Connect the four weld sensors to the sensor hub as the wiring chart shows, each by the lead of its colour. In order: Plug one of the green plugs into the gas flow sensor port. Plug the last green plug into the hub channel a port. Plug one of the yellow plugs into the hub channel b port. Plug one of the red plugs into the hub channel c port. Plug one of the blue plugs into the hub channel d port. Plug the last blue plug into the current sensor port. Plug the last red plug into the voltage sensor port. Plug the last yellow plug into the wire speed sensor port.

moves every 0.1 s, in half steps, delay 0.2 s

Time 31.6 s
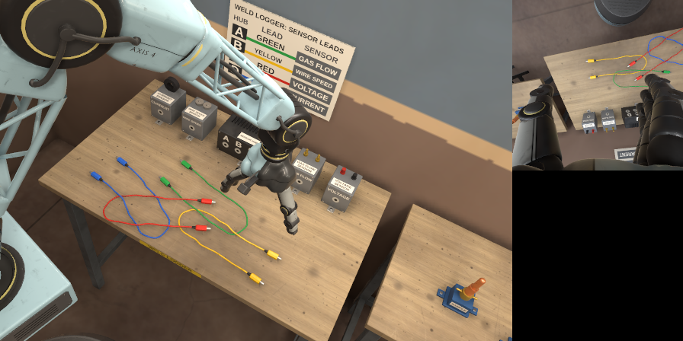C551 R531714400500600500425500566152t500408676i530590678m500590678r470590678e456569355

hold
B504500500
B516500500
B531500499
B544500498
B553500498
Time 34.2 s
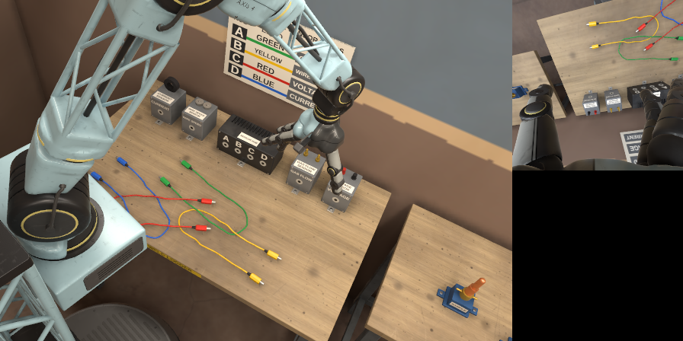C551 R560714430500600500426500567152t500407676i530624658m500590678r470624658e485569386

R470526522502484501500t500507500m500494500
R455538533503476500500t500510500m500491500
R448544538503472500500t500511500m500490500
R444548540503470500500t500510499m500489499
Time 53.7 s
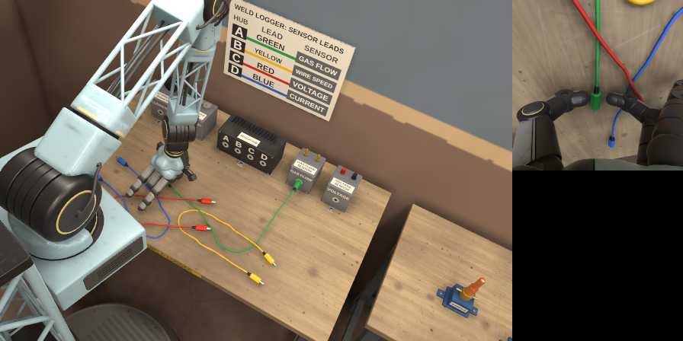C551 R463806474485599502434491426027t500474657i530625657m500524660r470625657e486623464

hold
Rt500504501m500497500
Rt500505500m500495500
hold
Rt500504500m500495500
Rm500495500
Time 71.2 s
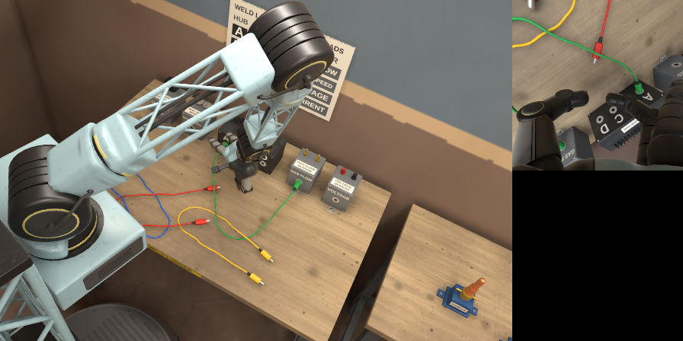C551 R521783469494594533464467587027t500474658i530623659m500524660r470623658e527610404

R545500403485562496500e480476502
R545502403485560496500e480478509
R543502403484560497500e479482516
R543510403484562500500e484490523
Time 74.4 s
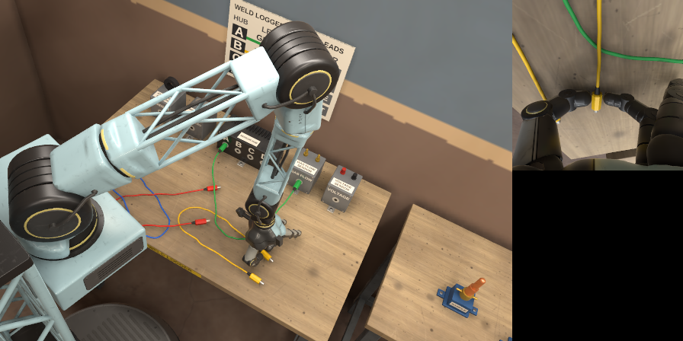C551 R546805416515599498567492573016t500479658i530621660m500518660r470622660e533622407

Rt500505496i500502498m500490494r500501499
Rt500512492i500499501m500480487r500498502
Rt500517489i500495504m500472481r500494505
R500492500i500493506m500474483r500492506
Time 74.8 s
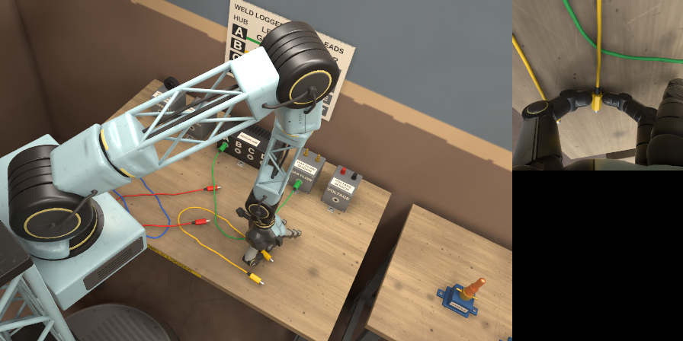C551 R546805416515599498567492573012t500480657i530620661m500515659r470621660e533622407

R500474500t500517491i500492506m500473483r500491507
R497450507501494498500i500493505r500493505
R491428521504484498500i500495503r500493505e462432490
R480422543507470495500m500473482r500496503e461430478
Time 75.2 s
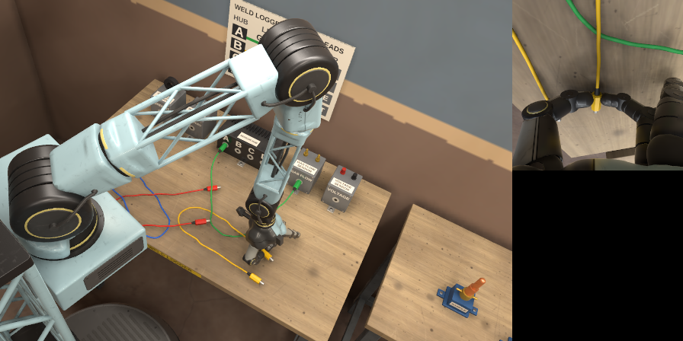C551 R546802416515599498567492574009t500482656i530612668m500514659r470613667e530617407

R469432567511454493500i500501499r500496502e471442466
R462450585513442493500r500499500e489466460
R461468589517438495500
R461482589518436497500
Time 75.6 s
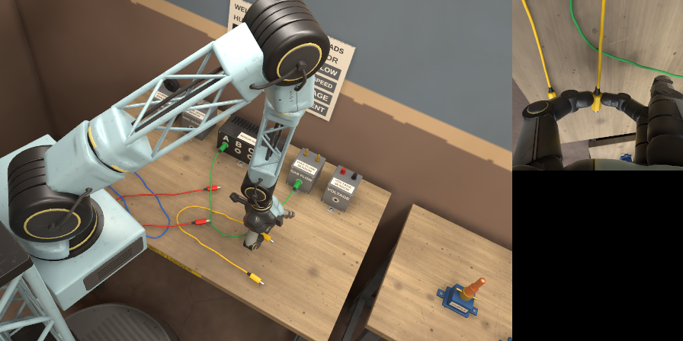C551 R541787427518598508545485588009t500482656i530603673m500514659r470606671e524605402

R460494591520436498500
R458498590520438501500
R458500590519438502500
R460500591520436504500
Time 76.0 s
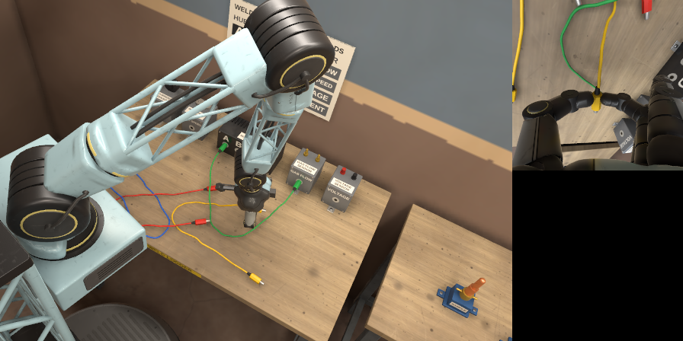C551 R532783447513596527501473596009t500482656i530603673m500514659r470602674e528607395

R460502591521436506500
R461502589518438510500
R461504589517438511500
R460510591516438513500
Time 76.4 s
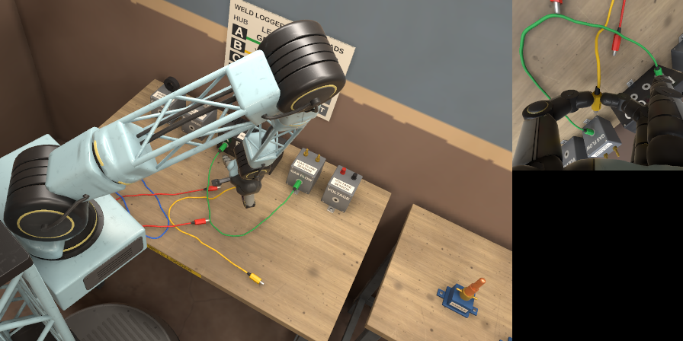C551 R523783466494592540459461583009t500482656i530603673m500514659r470602674e534616391

R461516589514438514500e543592504
R469530586513444513500e539600522
R480546579510456510500e532606536
R492554563507472508500e523594539
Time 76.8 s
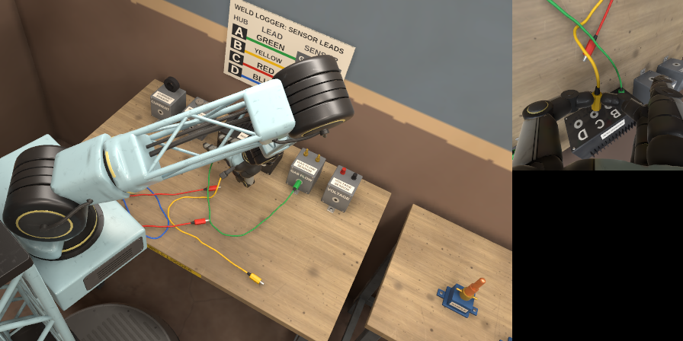C551 R514785485468586540431450553009t500482656i530603673m500514659r470602674e542633394

R501548540503488505500e513568529
R506530518e507538513
R503512505e503514503
Re501502498
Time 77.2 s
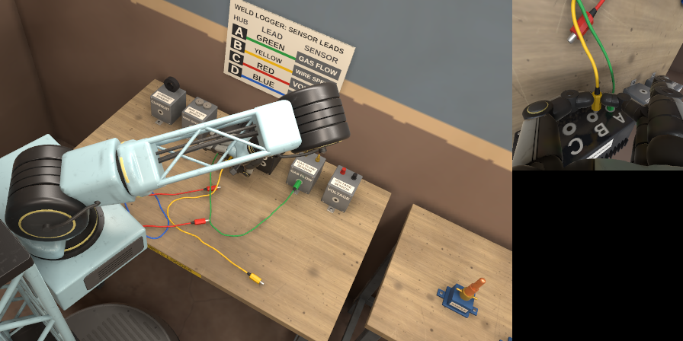C551 R513795496457583536426445539009t500482656i530603673m500514659r470602674e545648400

hold
hold
Rt500516492i500507495m500472481r500507496
hold
Rr500507496
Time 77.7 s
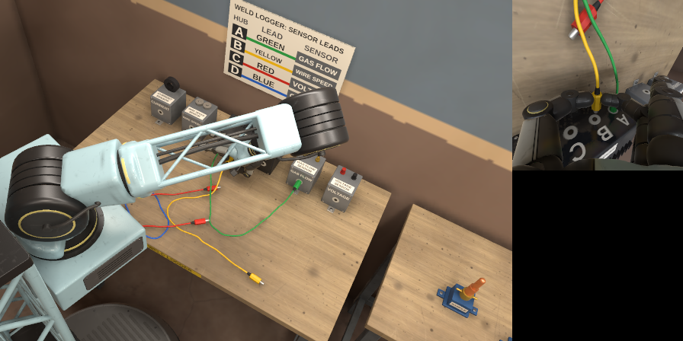C551 R513796496457583536426445539009t500482656i530603673m500514659r470602674e545648400

R500500500r500507495
Ri500507495r500507495
Rr500509493
Rt500516491r500512491
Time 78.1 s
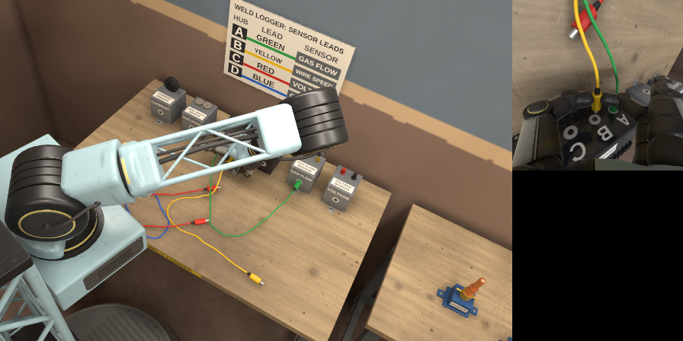C551 R513796496458583536426445539009t500482657i530604673m500514659r470609670e545648400

hold
hold
Ri500507495r500507494
hold
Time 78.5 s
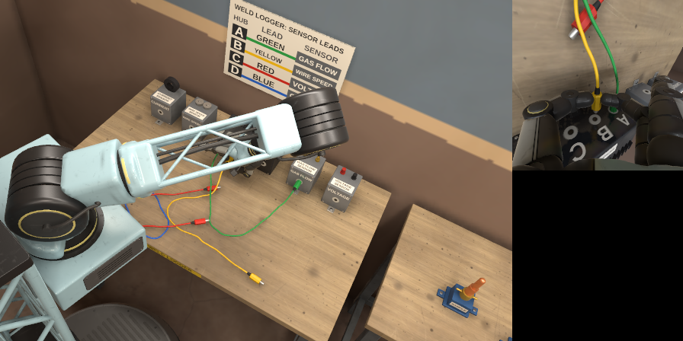C551 R513796496458583536426445539009t500482656i530604673m500514659r470621661e545648400

hold
Ri500507495
hold
Ri500507495
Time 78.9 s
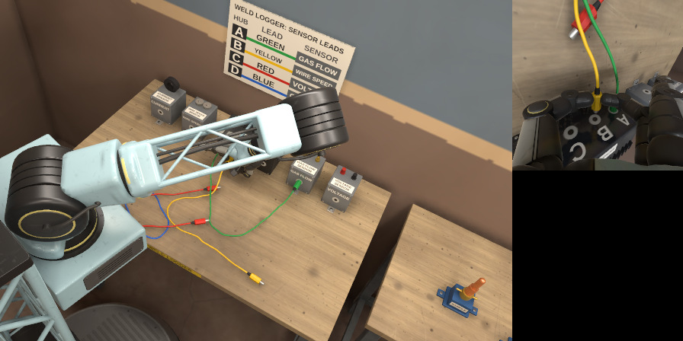C551 R513796496458583536426445539009t500482656i530607671m500514659r470625657e545648400

Ri500507495
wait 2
R502500501501502498500
R503500505505504497500
R507498508505504497500
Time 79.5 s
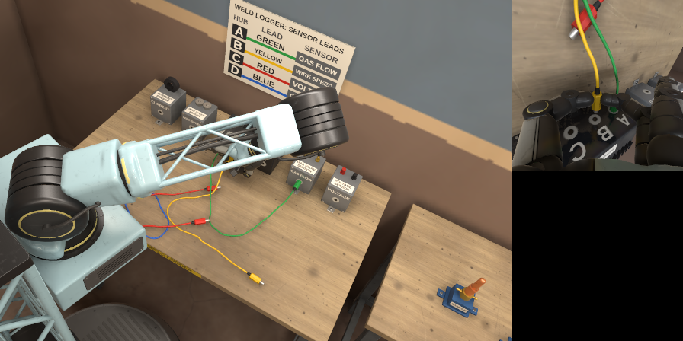C551 R513796497458583536426445539009t500482656i530609669m500514659r470625657e545648400

R507498508504502498500
R505500509
R502500510
R504500511
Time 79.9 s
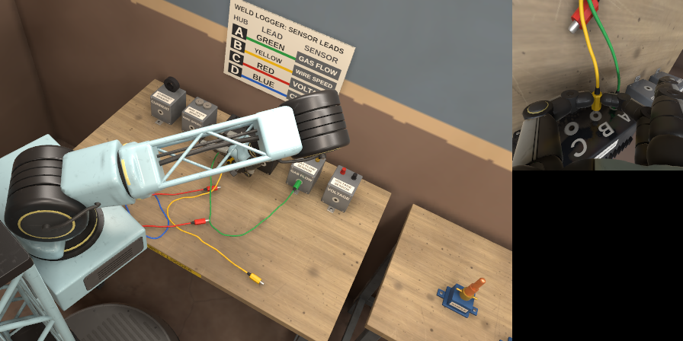C551 R515796498460583540426445539009t500482656i530609669m500514659r470625657e546649399

R504500511
R505500509
R505500509
R505500509
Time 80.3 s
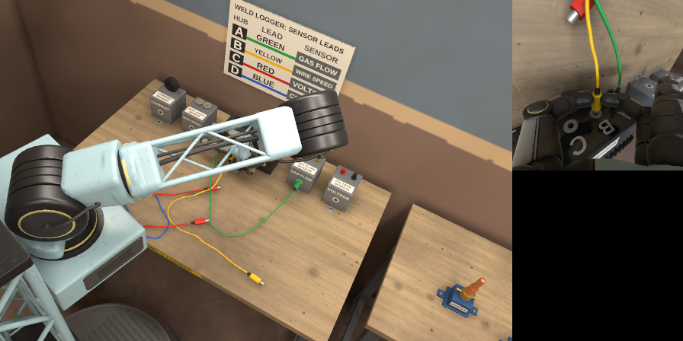C551 R515796500460582540426445539009t500482656i530609669m500514659r470625657e546650400

R505500509
R505498509
R506498512
R507500513
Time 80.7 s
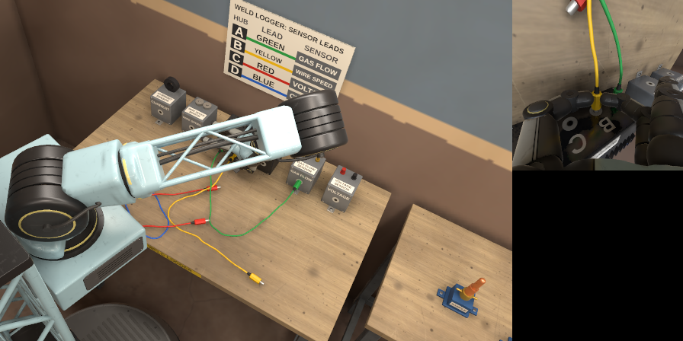C551 R516796502460582540426445539009t500482657i530609669m500514659r470625657e546650401

R509500515
R510498516
R510498519
R509500518
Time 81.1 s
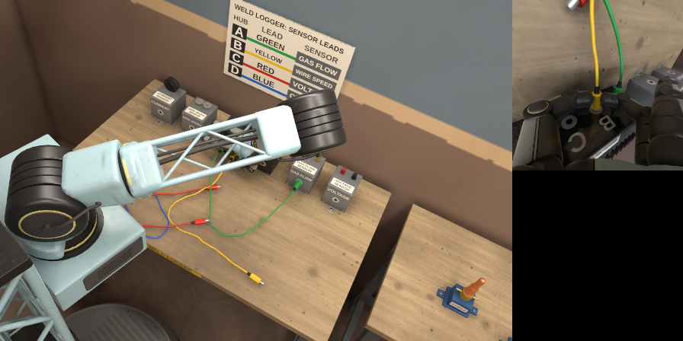C551 R517796503460582540426445539008t500482657i530609669m500513659r470625657e545651402

R500500500
hold
hold
hold
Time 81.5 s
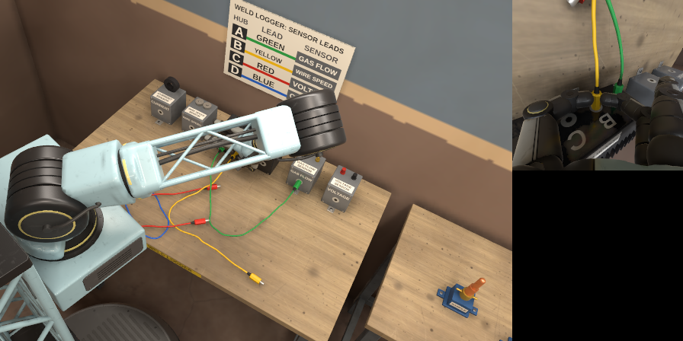C551 R517796504460582540426445539008t500482657i530609669m500514659r470625657e546651402

hold
hold
R500500500
hold
R500500497
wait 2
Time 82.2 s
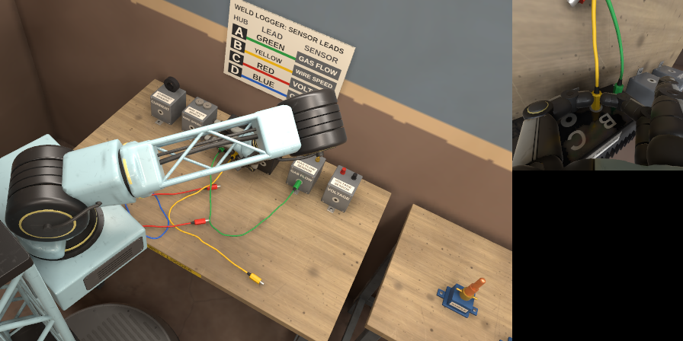C551 R517796504460582540426445539008t500482657i530609669m500513659r470625657e546651402

R498498496t500508496i500504498m500485492r500501499
Rt500500499i500501500m500499500r500501500
R500498497t500499500m500501500r500501500
R501496496
R503488490t500499500
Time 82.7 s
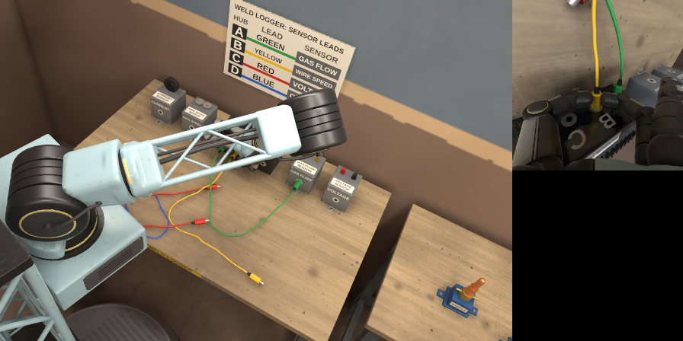C551 R517796504460582540426445539011t500480657i530611668m500514660r470625657e546650402

R505476481500500497500m500501500r500499501
R500458462496500492500t500495500i500503498m500506500
R489446447491502485500t500493500i500508494m500509500
R463454444488514483500t500494500i500511492
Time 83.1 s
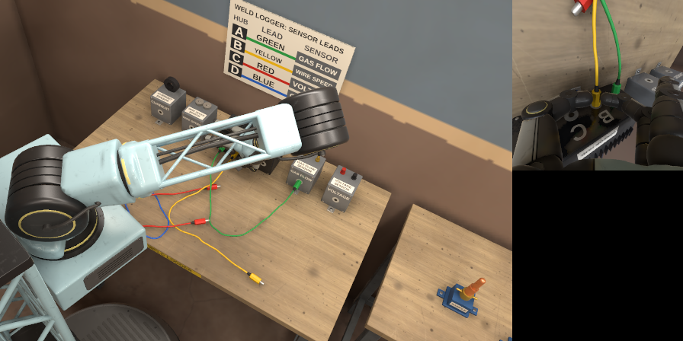C551 R518791499462584539425448539013t500479657i530609669m500516660r470624657e544643399

R442472448487526481500i500510492
R431484452485534483500t500499501i500509492m500502501
R430490456486536486500i500506494
R430496459486538489500i500505496
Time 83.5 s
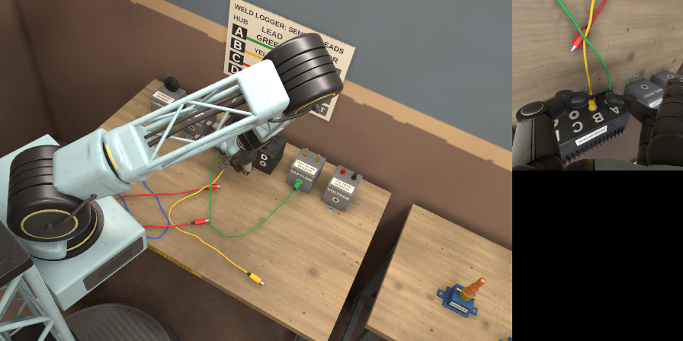C551 R508784488479591537427461556026t500474657i530620661m500523660r470625657e531620409

R429498460485538490500e407446595
R423500458483542489500e409458593
R420502456480544489500e414470587
R418508454481544492500e419486584
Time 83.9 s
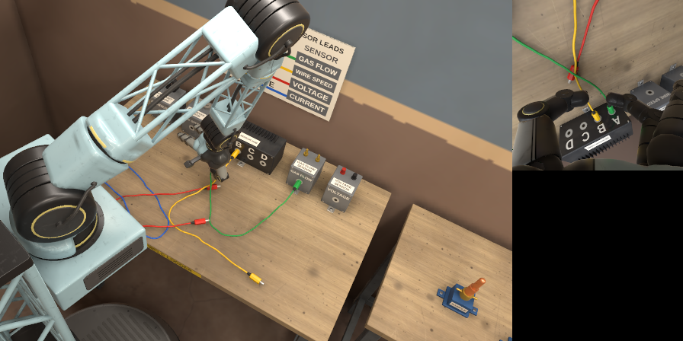C551 R493784479496595531444472578027t500474658i530625657m500524660r470625657e514608427

R420516456479542494500e419498587
R421524454479542494500e420510589
R422532457481542495500e427524590
R432536463484536497500e434530581
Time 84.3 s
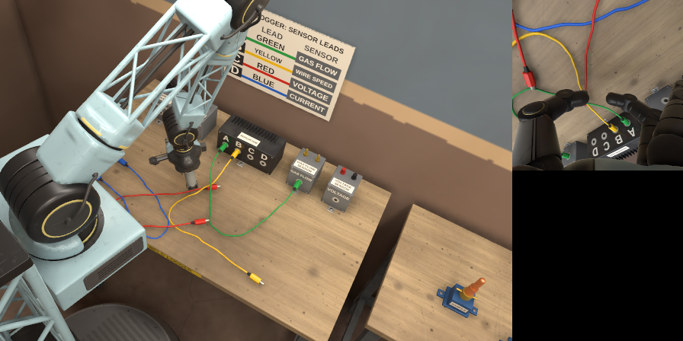C551 R477786470508598518472485595027t500474658i530625657m500524660r470625657e499608443

R450530472486526499500e445526564
R470520483490516500500e463516539
Re482508519
R496502499
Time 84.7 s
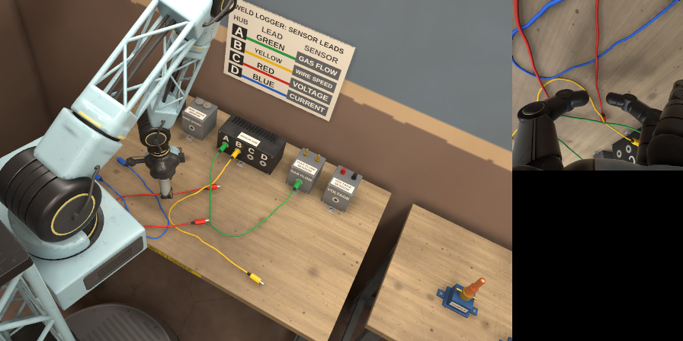C551 R466792463512599507492494600027t500474658i530625657m500524660r470625657e489613456

hold
hold
hold
hold
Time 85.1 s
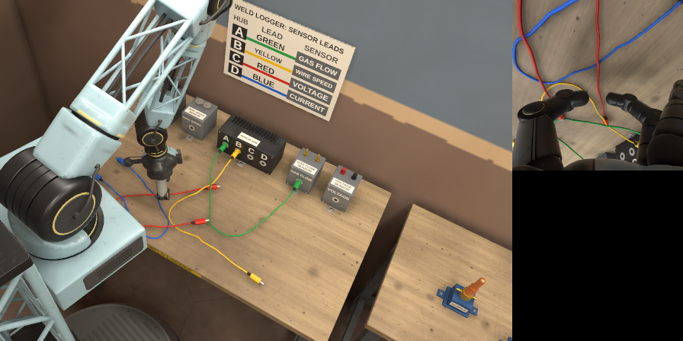C551 R465793463512599506492495600027t500474658i530625657m500524660r470625657e489613456

R500518503497498500500t500504500m500496500
R502536507494496501500t500503499i500499501m500496499r500499500
R501546508t500507497i500496503m500488495r500497503
R499546504497498500500t500502500i500500499m500498500r500500499
R500542500t500503499i500499500m500495498r500499501
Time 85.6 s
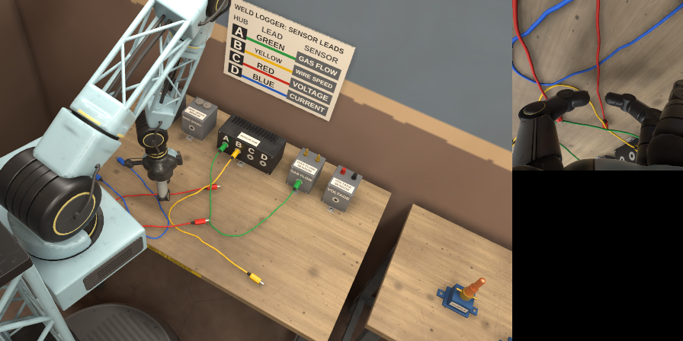C551 R466799465512599504490498600019t500477657i530624658m500519659r470623658e488619461

R500534500t500507497i500494505m500490496r500494505
R499520502t500500501i500502499m500503502r500502499
Rm500505503
Rt500496502i500504497
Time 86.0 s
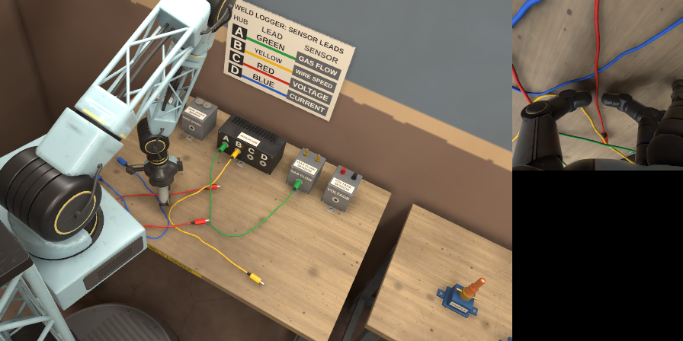C551 R466806465512599503490498599007t500481656i530621660m500512656r470621660e490627464

Rm500504501
hold
R501500498
hold
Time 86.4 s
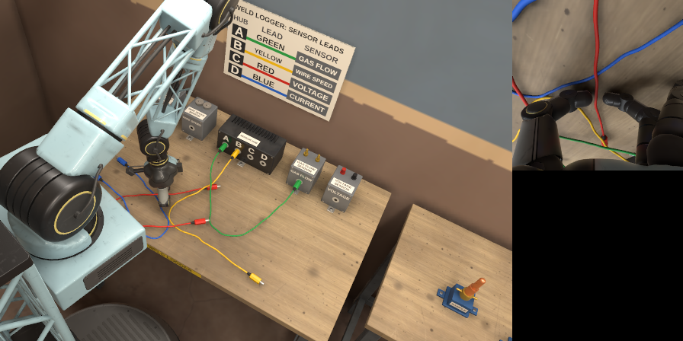C551 R465806465512599503490498599017t500479657i530624657m500519660r470624657e490627464

Rt500499501
Rt500504500m500497500
Rt500506500m500495500
Rt500505500
Rt500504500m500495500
Rt500503500m500495500
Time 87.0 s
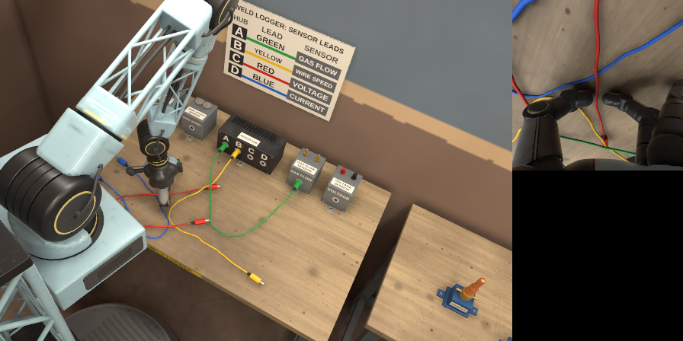C551 R466806465512599503490498599010t500483658i530624658m500516660r470624657e490627464

Rt500503500m500495500
Rt500503500m500495500
R500502500t500504500m500495500
Rt500504500m500495500
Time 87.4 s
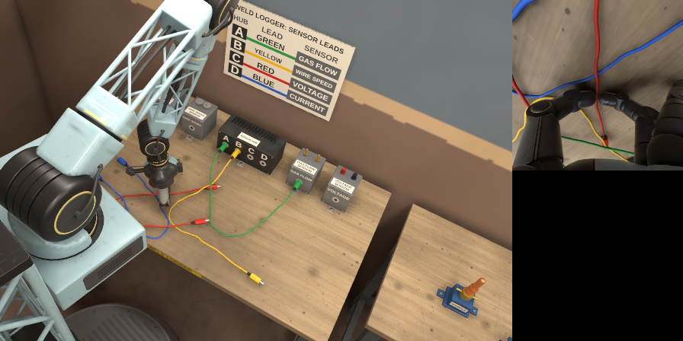C551 R466806465512599503490498599001t500486658i530624658m500510660r470624657e490627464

Rt500504500m500495500
Rt500500499m500498499
R500502500t500503498i500499501m500494497r500498502
Rt500506496i500494505m500490494r500494505
Ri500490508m500489494r500492506
Rr500492506
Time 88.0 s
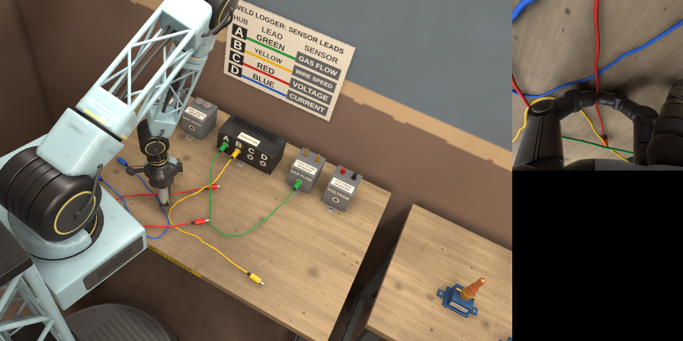C551 R466806465512599503490498599000t500487658i530623659m500508660r470623659e490627464

Ri500492506r500492506
Ri500492506r500492505
Rr500492505
Ri500492506r500492505
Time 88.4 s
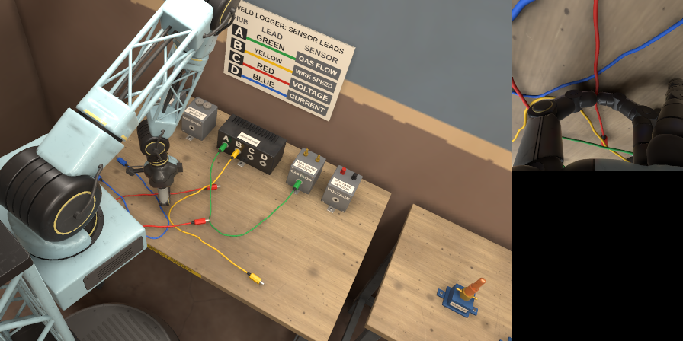C551 R466806465511599504490497599000t500487658i530619662m500507660r470614666e491627464

Ri500506495r500506496
Ri500506495r500506496
hold
Ri500504497r500506496
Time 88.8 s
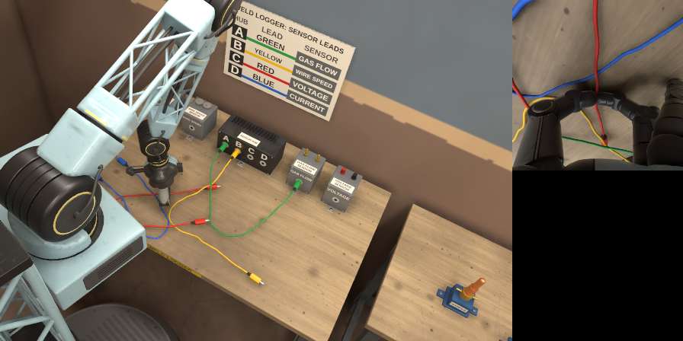C551 R466806465511599504490497599000t500487658i530620661m500507660r470611668e491627463

Ri500503497r500506495
Ri500502498r500506495
Ri500502498r500506495
Ri500502498
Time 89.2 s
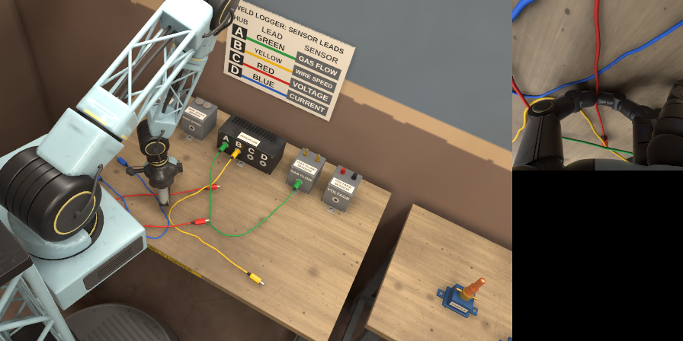C551 R465806465512599503490498599000t500487658i530624657m500507660r470618662e490627464

hold
Rr500503497
hold
hold
R500488500500504500500
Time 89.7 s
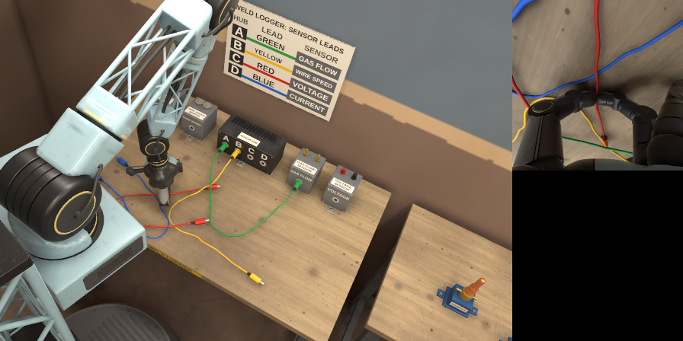C551 R465806465512599503490498599000t500487658i530624658m500507660r470625657e490627464

R499478502500512500500r500500501
R497480500500522500500
R496490502500530500500
R496494505500534500500r500500499
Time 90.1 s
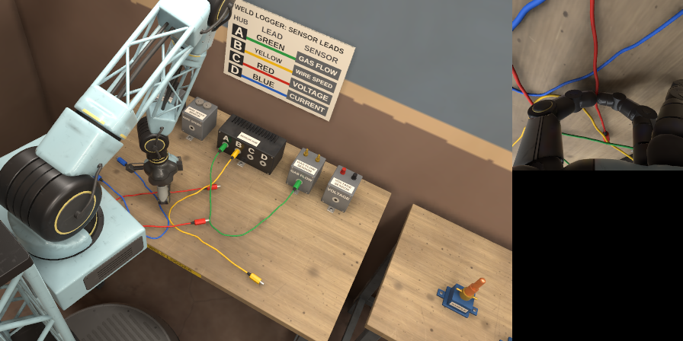C551 R465803465512599502499498600000t500487658i530624658m500507660r470626656e488623463

R495494503500534500500r500501499
R494494501500534500500e504498495
R497496500500534500500r500500501
R496496502500534500500r500500501
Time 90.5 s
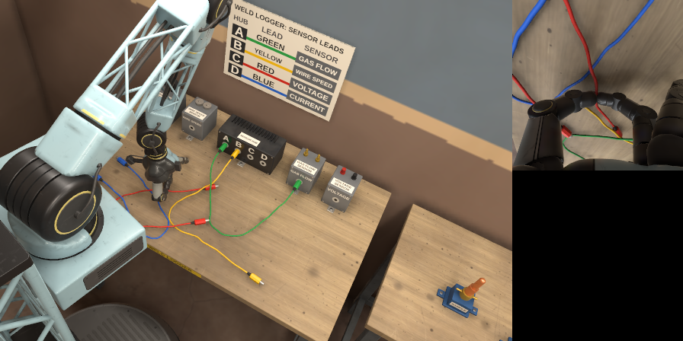C551 R464802465512599499524498597000t500487658i530624658m500507660r470627655e488622463

R495496503500532500500
R496496502500530500500r500502498e505500497
R497496500500526500500r500501499
R499498502500516500500
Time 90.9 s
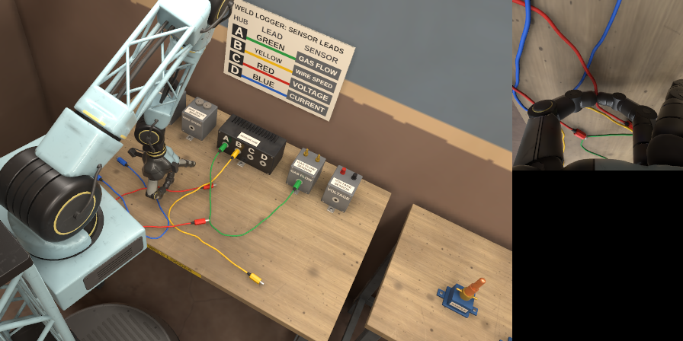C551 R463801466512599497546498589000t500487658i530624658m500507660r470626656e489622462

R499500502
hold
hold
hold
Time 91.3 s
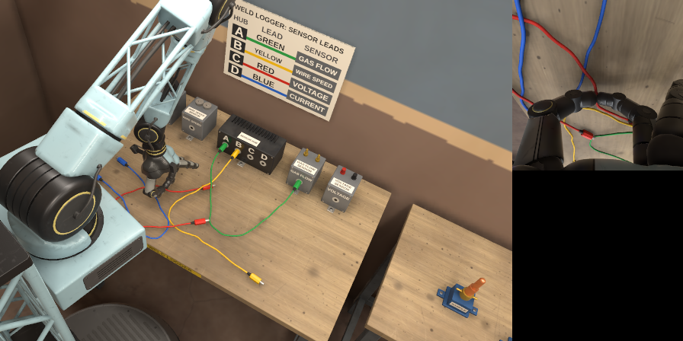C551 R463801466511599496553498585000t500487658i530624658m500507660r470626655e490622462

hold
hold
R488500508500504500500
R476500520500508500500
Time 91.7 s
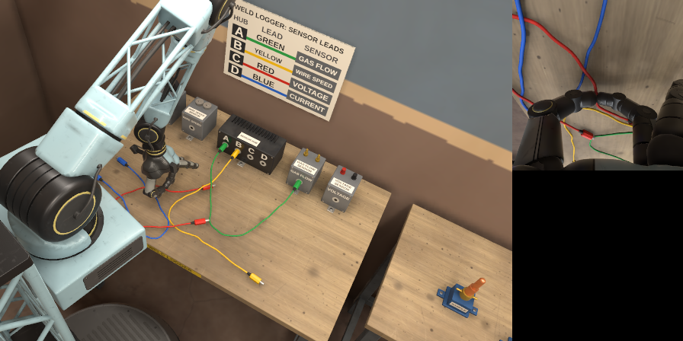C551 R463801466511599496552498585000t500487658i530624658m500507660r470626655e490622462

R467500525501510498500e480506515
R465500528501512498500e480508515
R464500528501512498500e479508516
R465500531501512498500
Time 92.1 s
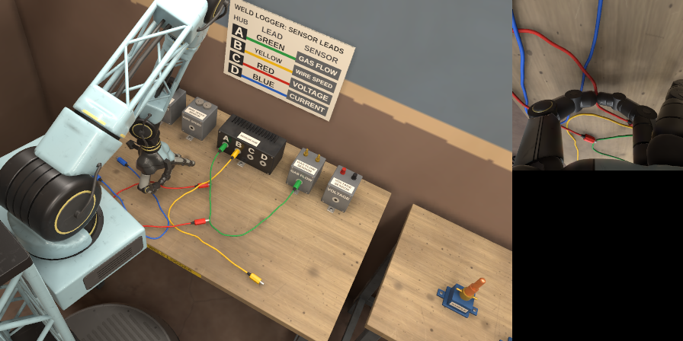C551 R457801471512599495558497581000t500487658i530624658m500507660r470626655e486623465

R463502529501512498500
R466502529501512498500
R468504530501510498500
R466506532500506500500
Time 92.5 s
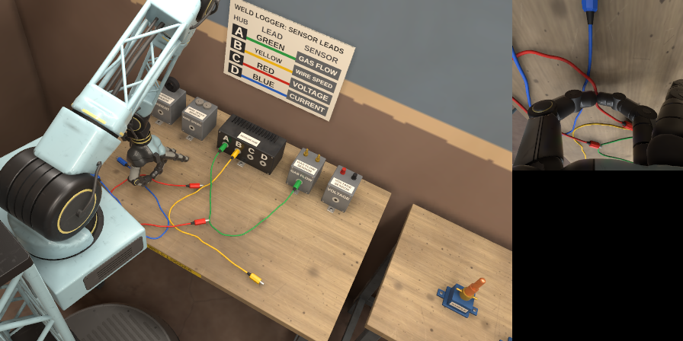C551 R450801477512599495566496575000t500487658i530624658m500507660r470626655e480625469

R468508533502504501500
R471510533502504501500
R476510532
R481508526
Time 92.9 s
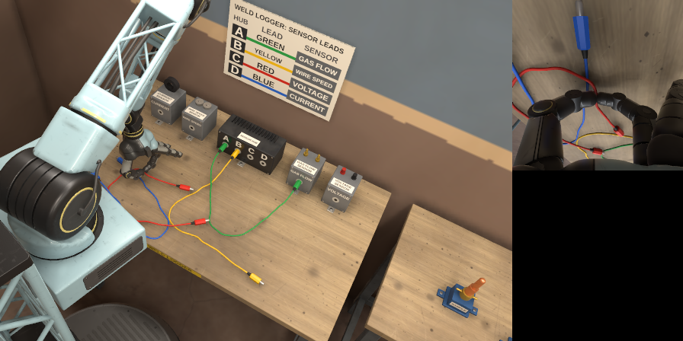C551 R443803484512599495569495573000t500487658i530624658m500507660r470626655e476628472

R489506514
R495502503
hold
hold
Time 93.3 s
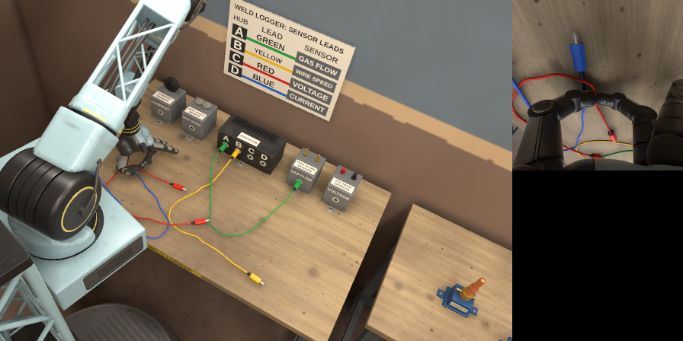C551 R440804488512599495569495572000t500487658i530624658m500507660r470626655e475630474

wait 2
Rt500498500i500502498m500506500r500498501
R502502501t500494500m500511500
Rt500489500m500516500r500499501
R501498498t500485500i500502498m500518499
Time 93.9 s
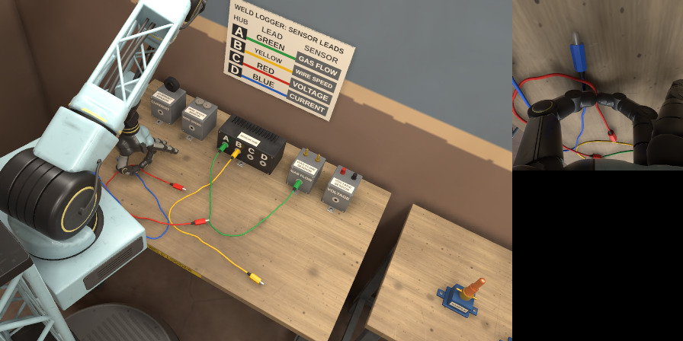C551 R440804488512599495569495572003t500485658i530624658m500512660r470624657e475630474

R509482495t500490500m500510500
R520468491498498499500t500495500m500503500
R542460480498490499500
R564460469499482502500
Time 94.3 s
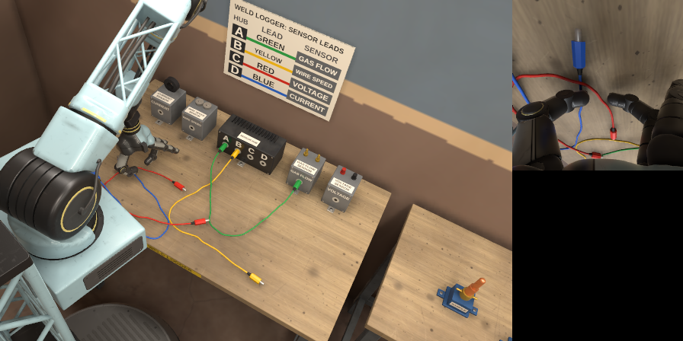C551 R442801487512599495568495573029t500474657i530623658m500526660r470625657e476626472

R580470462499472502500
R585482458499466502500
R585488458496466502500
R580488462496468502500
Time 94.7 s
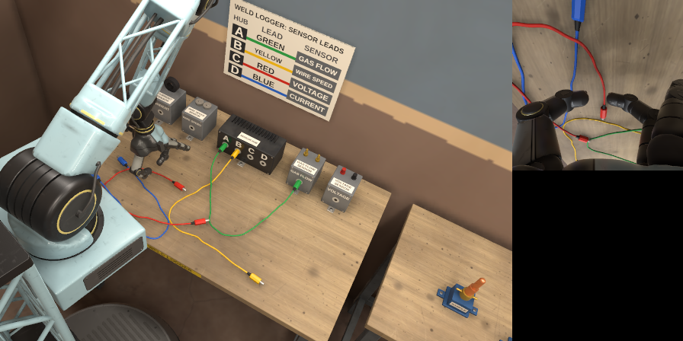C551 R460794478512599497550496586028t500473658i530623659m500525660r470625657e484618463

R565490471497474500500
R543494478498482499500
R522496489
R508498496500498500500e508500493
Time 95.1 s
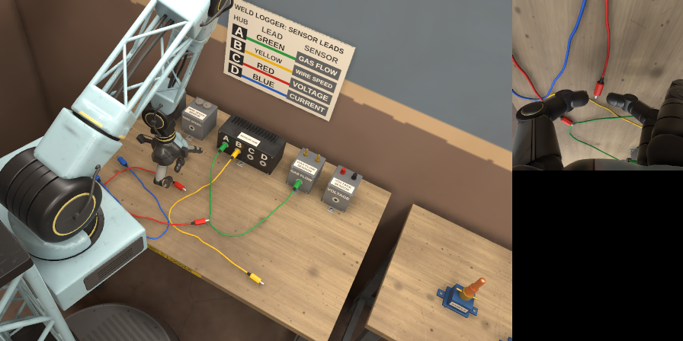C551 R471793473512599497535498593028t500474658i530623659m500525660r470625657e489613456

Re505502497
hold
hold
hold
